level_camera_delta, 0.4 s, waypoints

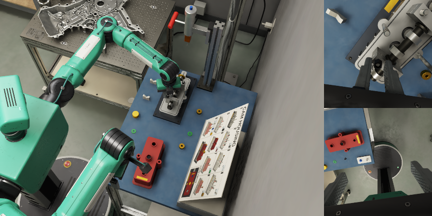R -117 1148 397, 0 100 0, -34 0 -94, 110. L 41 1561 924, -1 100 0, 99 1 14, 21. Base. Camera 1672, 1 88 48, 100 -1 0

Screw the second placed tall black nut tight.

R500500500500500500500 L500500501499599500479 B500500500
